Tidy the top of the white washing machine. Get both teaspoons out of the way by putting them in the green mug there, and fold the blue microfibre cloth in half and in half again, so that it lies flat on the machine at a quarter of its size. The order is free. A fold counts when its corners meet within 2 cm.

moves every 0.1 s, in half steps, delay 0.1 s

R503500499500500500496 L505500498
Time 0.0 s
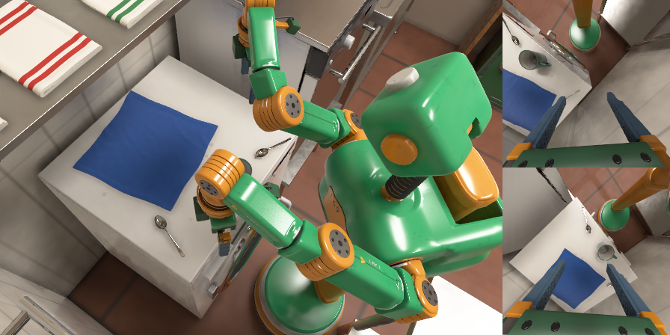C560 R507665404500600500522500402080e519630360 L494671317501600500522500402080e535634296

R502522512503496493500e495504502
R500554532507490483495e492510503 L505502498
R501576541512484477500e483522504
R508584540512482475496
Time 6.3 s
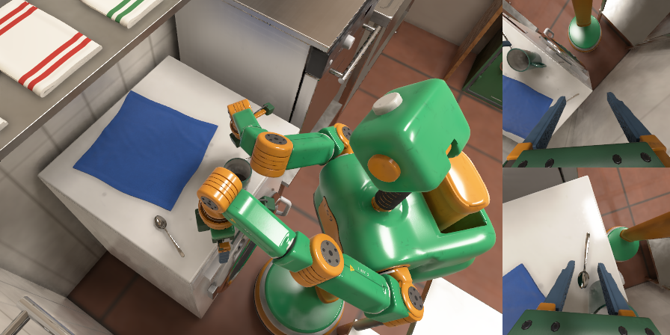C560 R513733399517598512556500417044e518651349 L495684317501600500522500402080e535648297

R502550501500502500484
R503554499
R503544499
R503526499
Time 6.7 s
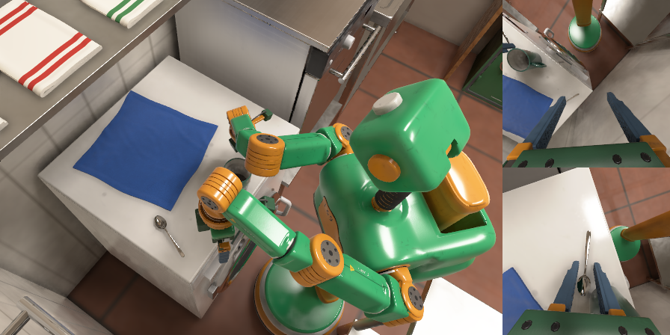C560 R513743399518598512555500417028e514657351 L494684317501600500522500402080e535648297

hold
hold
hold
R503504499500500500494
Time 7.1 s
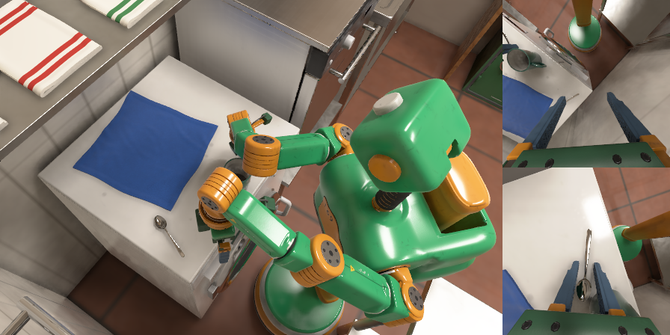C560 R513745400517598512555500417028e514657352 L495684317501600500522500402080e535648297

hold
R503502499500500500494
R501504498500500500494
R500504500500500500494
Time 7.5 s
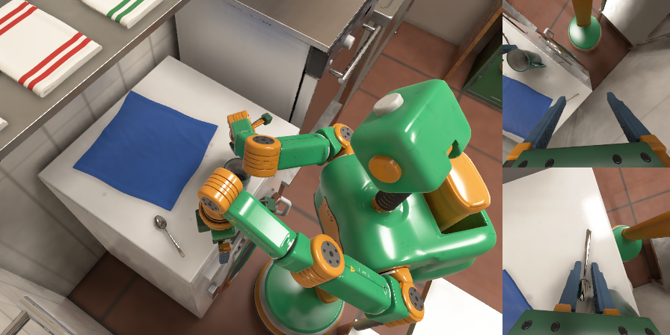C560 R513745399517598512555500417016e514657352 L495684316501600500522500402080e535648297

R500504500500500500494
R502504501500500500495
hold
R502504501500500500497
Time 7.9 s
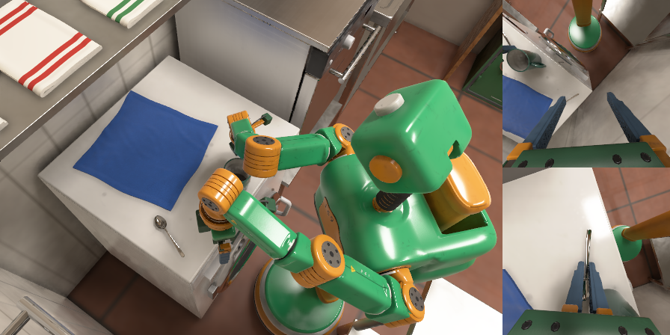C560 R513745399517598512555500417008e514657352 L495685316501600500522500402080e535648297

hold
R502498501
R503468503495498502500
R502434505491494505497
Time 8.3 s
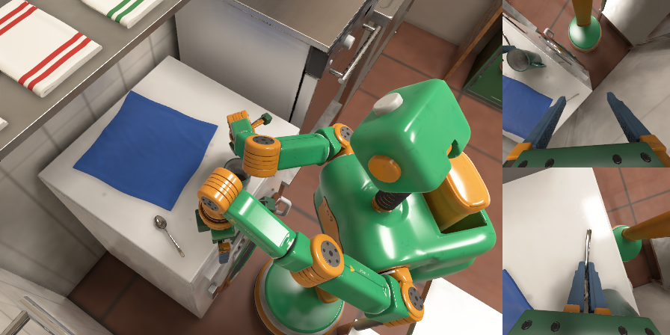C560 R512742400517598510556499417005e515655352 L494685317501600500522500402080e535648297

R502420501486488507504
R502420494481484510500e530438523
R499430487478480511500
R497442480476478512500
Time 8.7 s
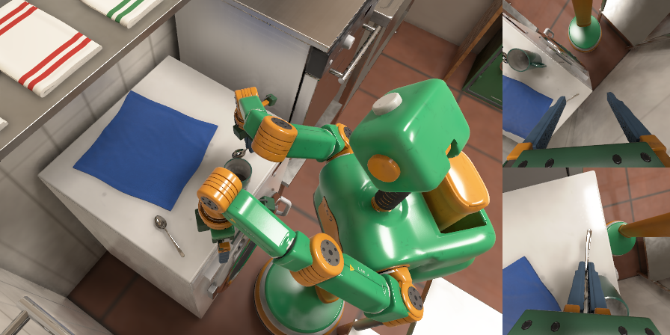C560 R512727399509600501563495423005e519646354 L495684317501600500522500402080e535648297

R493454474473478513500
R493462469473478515500
R492464467473476515500
R494464465473476513500
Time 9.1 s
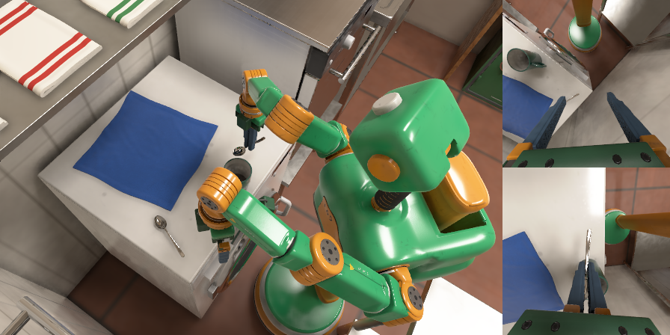C560 R510717393499598481578489438005e527635361 L494684317501600500522500402080e535648297

R494464467473478513500
R494464467473478515500
R493466465473478515500
R493470463473478513500
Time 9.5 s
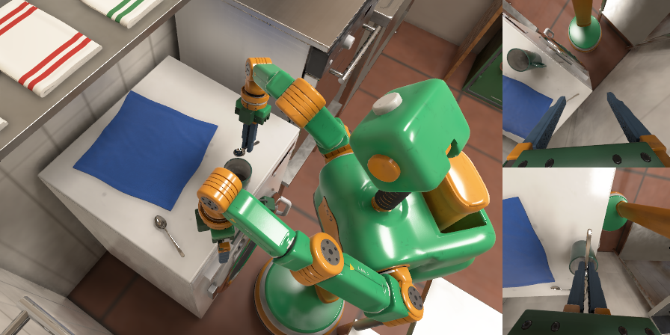C560 R508709386494592462588487455005e531631367 L495684317501600500522500402080e535648297

R494476461473478513500
R492482460473478515500
R493486458473478515500e495502524
R493488458474478516500e492506520
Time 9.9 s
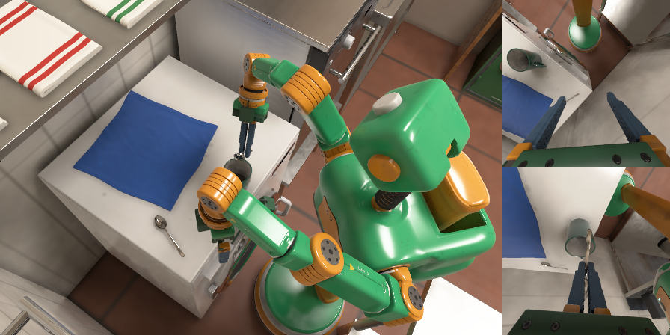C560 R506706379493584446595489470005e532629372 L494684317501600500522500402080e535648297

R494488457474478516500e491506522
R494486457473478515500e487508521
R496486457473478513500e481514516
R496488462475480514500e483512517
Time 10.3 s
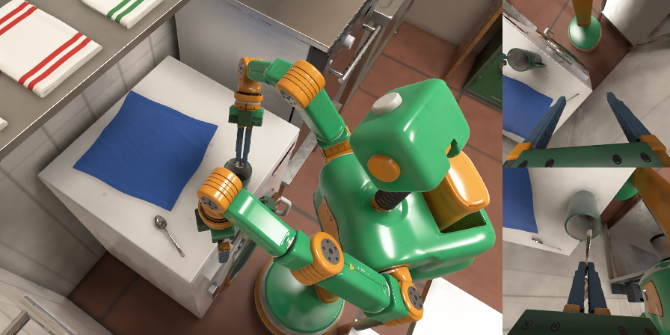C560 R504703369496570428600497491005e529631376 L494684317501600500522500402080e536648297

R499494476484488509500
hold
R503498497
R503498499
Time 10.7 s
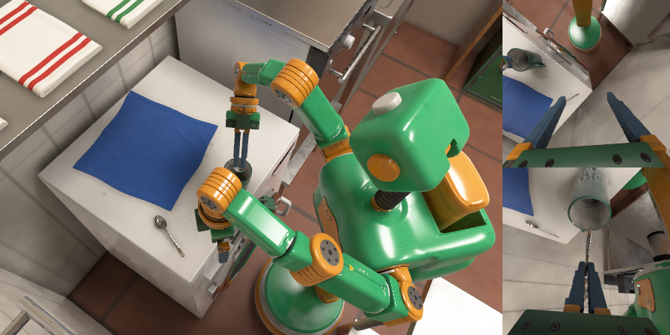C560 R503702366497564423600500496005e528632378 L494684317501600500522500402080e535648297

R502504501
R501530509
R501556518
R500566522
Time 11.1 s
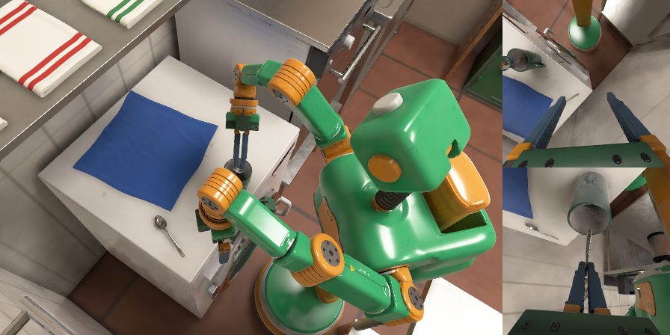C560 R503706367497564423600500497005e526634379 L495684316501600500522500402080e535648297

R501562520
R502556516
R504552512
R504546510
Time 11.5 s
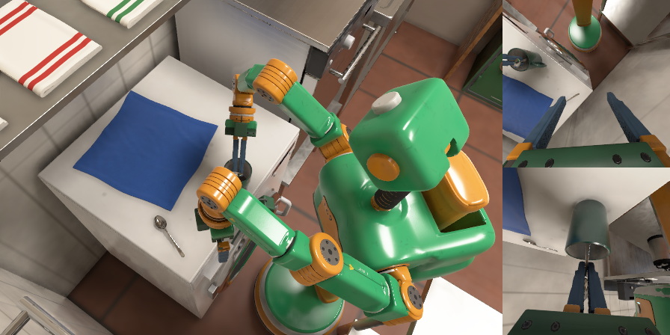C560 R503720372497564423600500496005e520642386 L494684317501600500522500402080e535648297

R503540510502500501513
R504524506
R504508501
hold
